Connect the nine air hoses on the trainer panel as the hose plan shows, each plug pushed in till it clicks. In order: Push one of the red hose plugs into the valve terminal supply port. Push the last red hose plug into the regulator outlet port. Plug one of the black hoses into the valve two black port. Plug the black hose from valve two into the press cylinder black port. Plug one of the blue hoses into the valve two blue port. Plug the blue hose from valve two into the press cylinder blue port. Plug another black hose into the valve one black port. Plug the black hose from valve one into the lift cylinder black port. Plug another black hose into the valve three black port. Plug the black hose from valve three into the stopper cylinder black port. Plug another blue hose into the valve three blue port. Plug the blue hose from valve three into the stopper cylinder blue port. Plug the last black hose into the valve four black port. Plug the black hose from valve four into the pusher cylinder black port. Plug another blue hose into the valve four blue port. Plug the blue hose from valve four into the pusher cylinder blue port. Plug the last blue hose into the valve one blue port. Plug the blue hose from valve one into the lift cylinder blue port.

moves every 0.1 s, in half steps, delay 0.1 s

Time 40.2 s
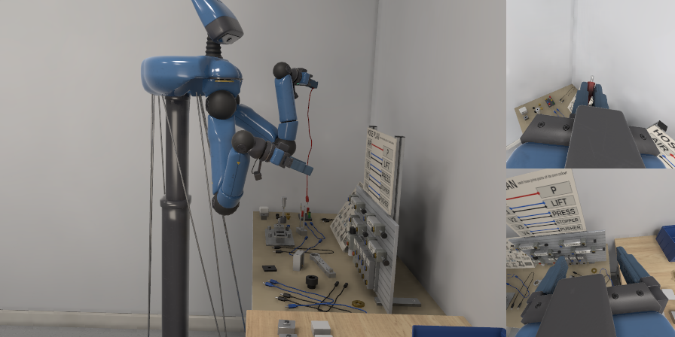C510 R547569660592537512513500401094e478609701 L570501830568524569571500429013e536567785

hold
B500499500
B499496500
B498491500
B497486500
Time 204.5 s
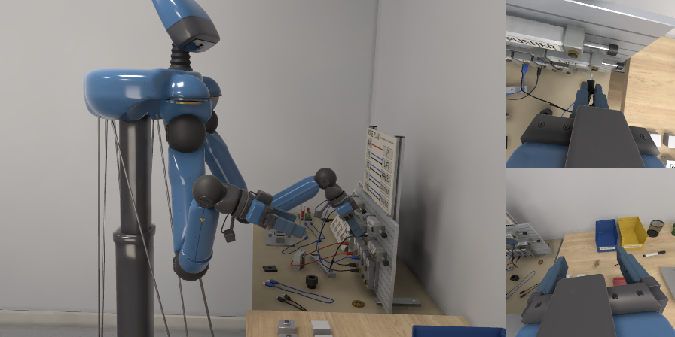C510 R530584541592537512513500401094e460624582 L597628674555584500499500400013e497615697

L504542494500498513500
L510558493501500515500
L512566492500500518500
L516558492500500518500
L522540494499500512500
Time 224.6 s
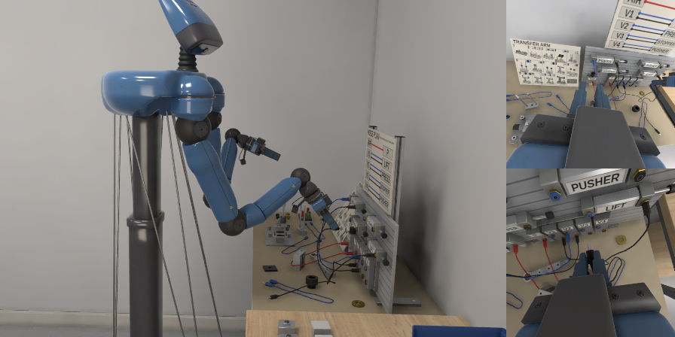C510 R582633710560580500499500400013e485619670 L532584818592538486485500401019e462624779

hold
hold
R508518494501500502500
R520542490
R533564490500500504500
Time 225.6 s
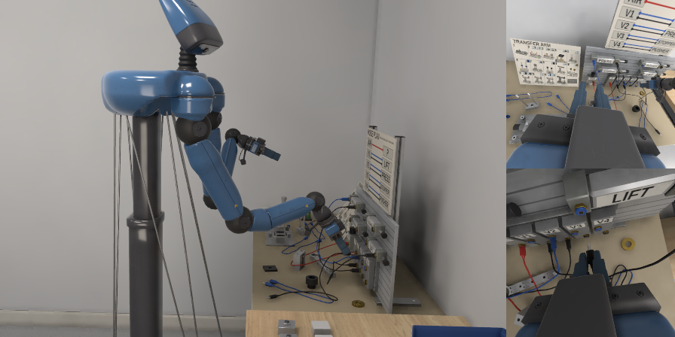C510 R594658707555583499500500400013e491616670 L533584819592538486485500401019e462624779

R513524498
hold
hold
hold
hold
R504520503
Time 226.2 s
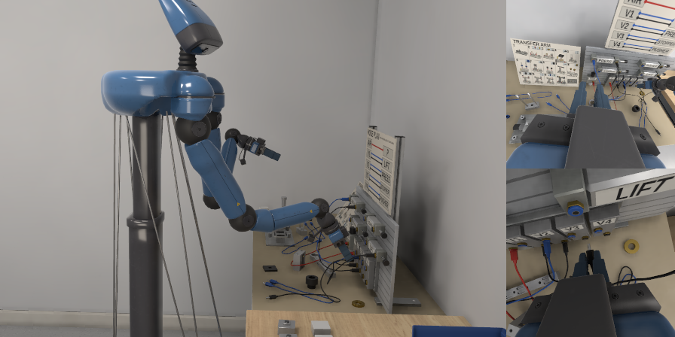C510 R597663707554584500500500400013e494615670 L532584819592538486485500401019e462624779

R506542508
R510556511499500498500
R512560512
R516552510
R521540507
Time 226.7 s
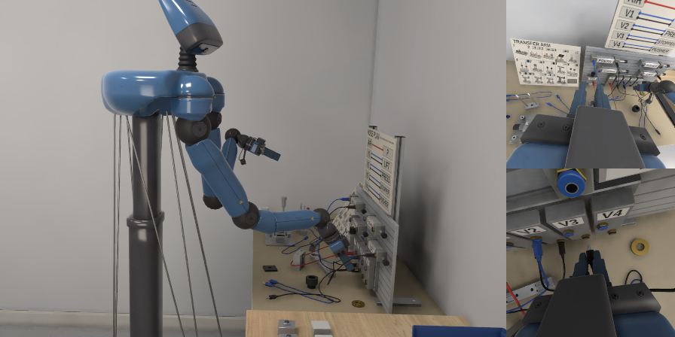C510 R600676709555584499500500400013e499611673 L532584819592538486485500401019e462624779

R522520505
R519504502
R515498499
R517498498
hold
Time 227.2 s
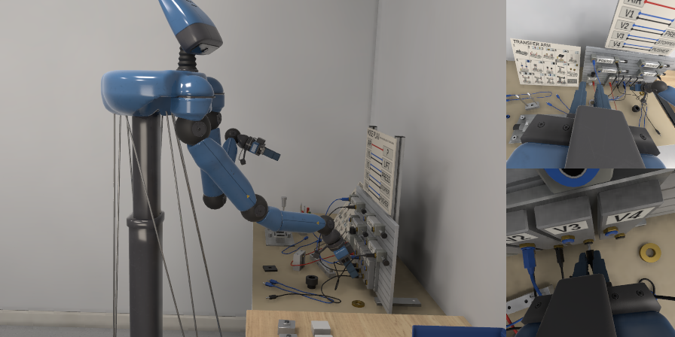C510 R604680710554584500500500400013e505606676 L532584819592538486485500401019e462624779

hold
R506498499
hold
hold
R511498499
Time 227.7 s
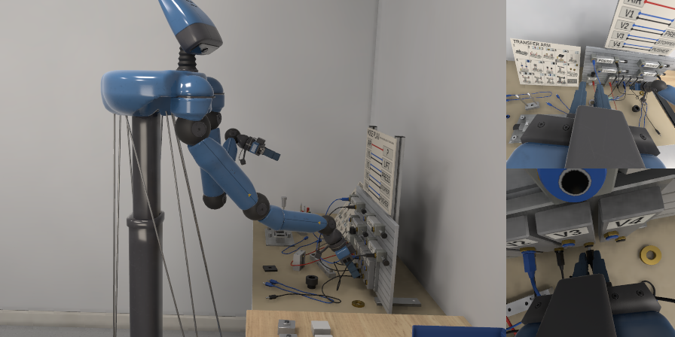C510 R605680710554584500500500400013e505606676 L532584819592538486485500401019e462624779

R517496498
R521496498
R526496498
R530494498
R529494499
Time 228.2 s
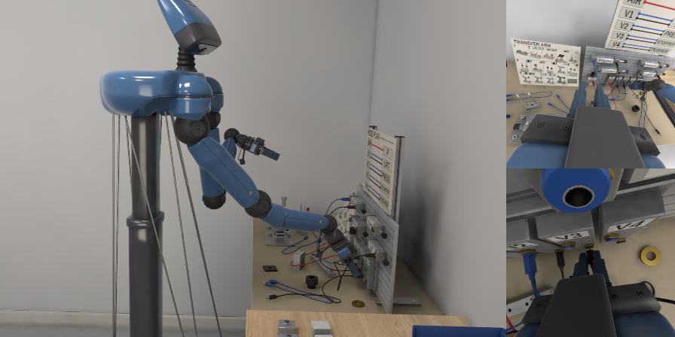C510 R606680710553585500500500400013e508603677 L531584819592537486485500401019e462624779

R526494498
hold
hold
hold
R520494499
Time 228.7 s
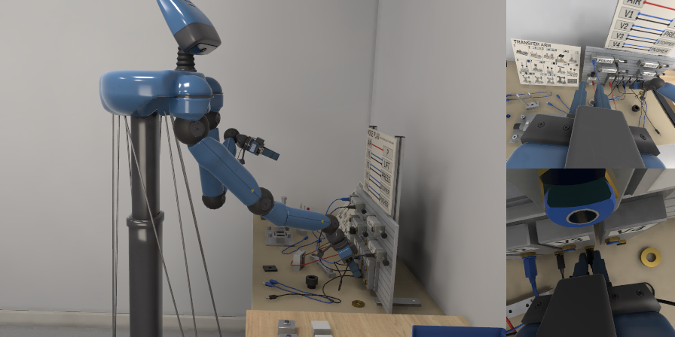C510 R606680710552585499500499400013e510602677 L531584819592537486485500401019e462624779

R511496499
R504498498
R497498499
R497498499
hold
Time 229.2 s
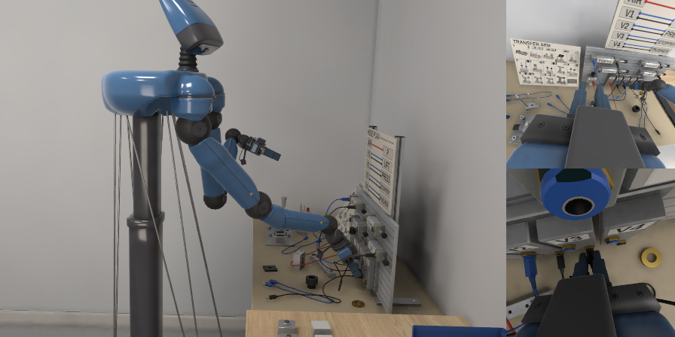C510 R606680710554584500500500400013e507605676 L533584819592538486485500401019e463624779

hold
R499498498
R502498499500500500510
R502498499500500500505
hold
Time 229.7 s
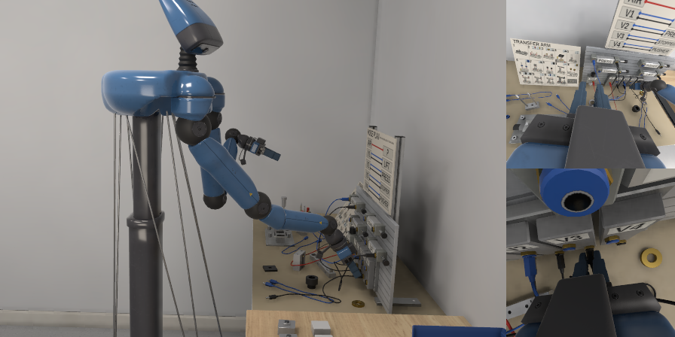C510 R606680710555584500500500400013e507605676 L532584819592538486485500401019e462624779

hold
hold
hold
hold
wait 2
R496482500 L505514482501508502505
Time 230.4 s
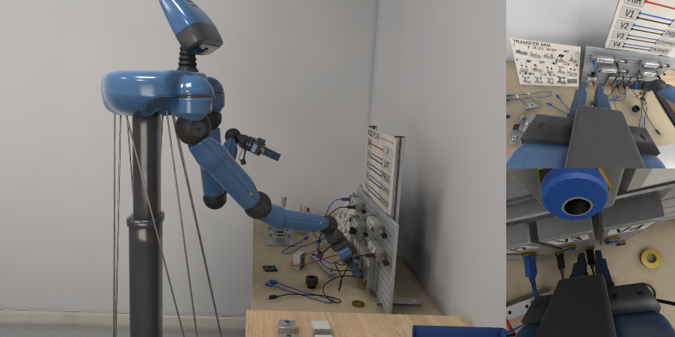C510 R606680710555584500500500400018e507605676 L532584819592538486485500401019e462624779

R489460501 L507532461502516504500
R473440500 L511548441501524506500
R457426499 L513558427502532508500
R448416499499500498500 L512564420504536509500
R447410501498500496500 L512566420504536509500
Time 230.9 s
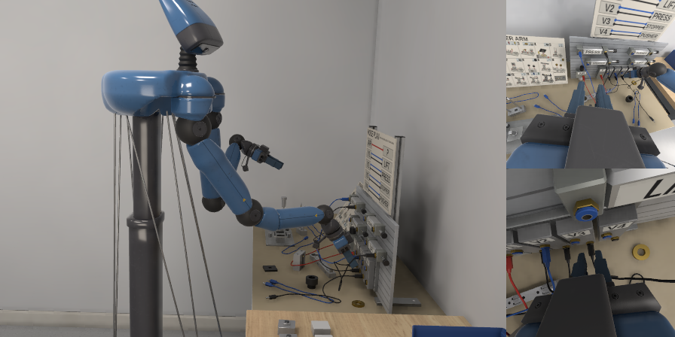C510 R601667710555584500500500400018e498612673 L535594807586542471468500405024e461626772

R450408502500500496500 L515566421504534507500
R451408500499502494500 L514564424504534507500
R452410492499502494500 L511562423506534508500
R453412481499500494500 L509560422506534508500
R457424457498500492500 L506552421506536508500
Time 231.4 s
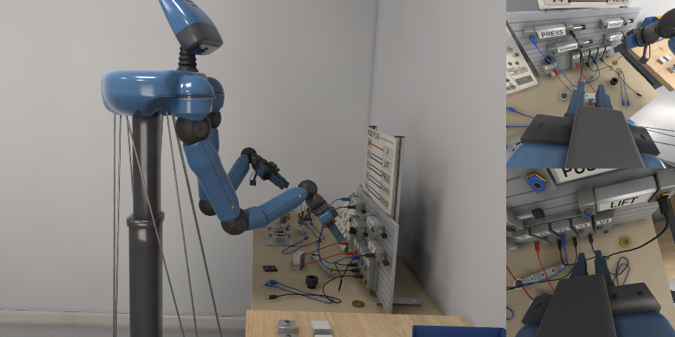C510 R587642710559581500499500400018e487618670 L539612785568550447438500421024e459627763

R460438433499500489500 L504548422508536507500
R467452414499500489500 L502544423507534505500
R471462405499500489500 L501542424507534505500
R475466403500500487500 L501544424509534505500
R475466403500500487500 L502544426509534505500
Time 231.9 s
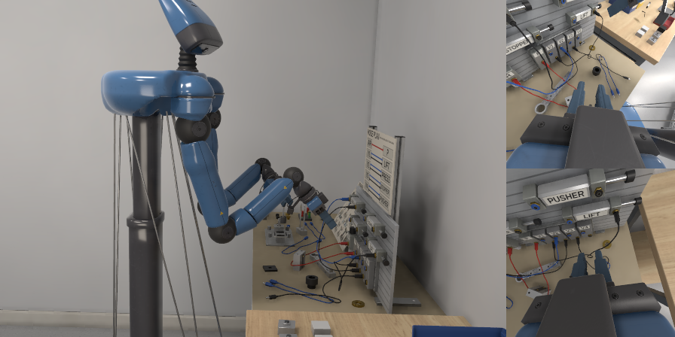C510 R576625688567574500500500400018e473625658 L541627761541558430414500449024e458627759

R471468405498500487500 L502544428509534505500
R469470406498498487500 L502542428509534505500
R468470407500496487500 L502542428508534503500
R465472406500494487500 L502542428510534502500
R465472406498494487500 L501542430509534500500
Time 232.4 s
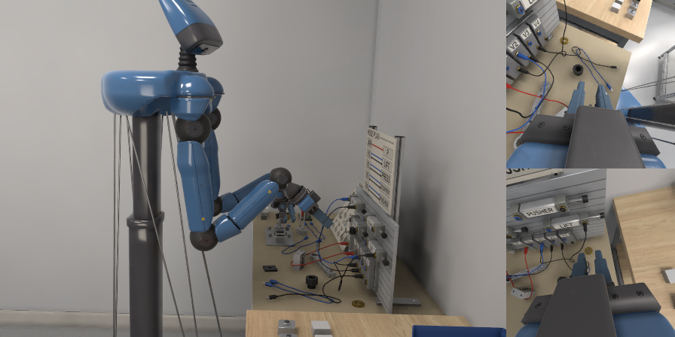C510 R568617664575566502503500400018e462627651 L542639742517565426403500477024e461627759

R465472406500496487500 L499542434509534500500
R463474407501496488500 L492538439509534500500
R464472408501494488500 L486536444508534498500
R464472408500494487500 L483534451506534499500
R461472408500496487500 L480532454506534499500
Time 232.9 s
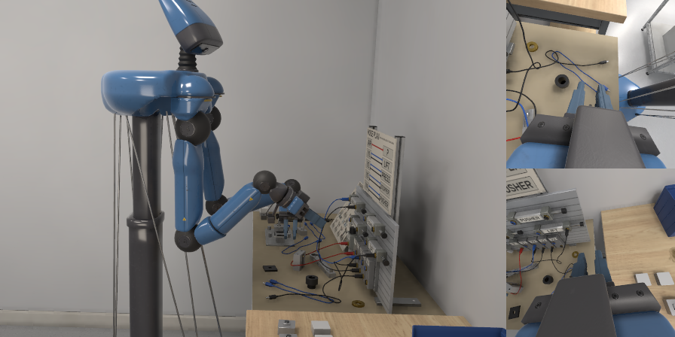C510 R557608636583555508509500400018e450627650 L540651723491572431401500514024e468626758

R461466410501496488500 L480530454507534496500
R460462413500498491500 L480532454507536496500
R456460415500500491500 L480534454505536497500
R452458416500500491500 L482532453505534497500
R451456419501500493500 L481532456507534496500
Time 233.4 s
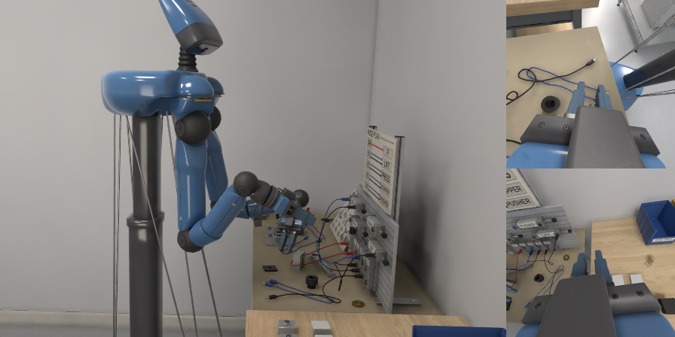C510 R547599613588547511512499401018e454627648 L535660711472576441410500543024e472625755

R451456419503500492500 L481532456506534495500
R451456419503500492500 L482532455505534496500
R453458423501500493500 L482530455505534496500
R463466438502500495500 L482532455505534496500
R474476457502500495500 L482532455504534494500
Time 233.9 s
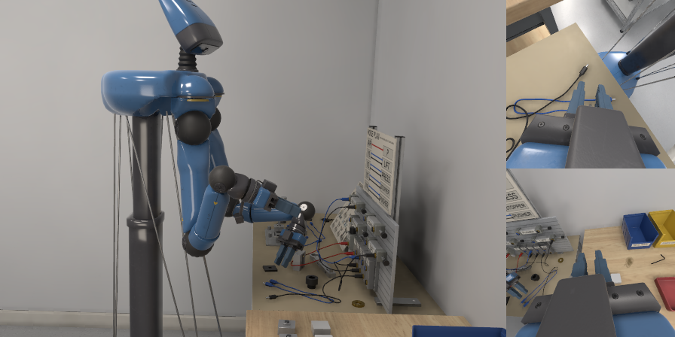C510 R533587591591539511513499401018e460625632 L530669698458580457429500571024e479624749

R488486479 L483532457504534494500
R497494495 L485530461504534494500
L489524468502526495500
L493516477503518496500
R500500500 L497508488501510497500
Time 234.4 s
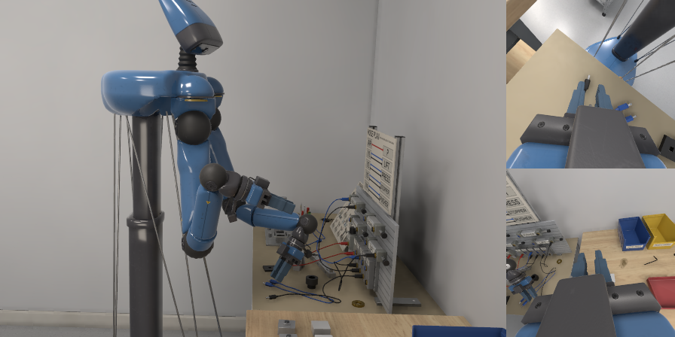C510 R530584586592537512513500401018e460624627 L525678686451583476456500590024e485620739

hold
hold
hold
hold
hold
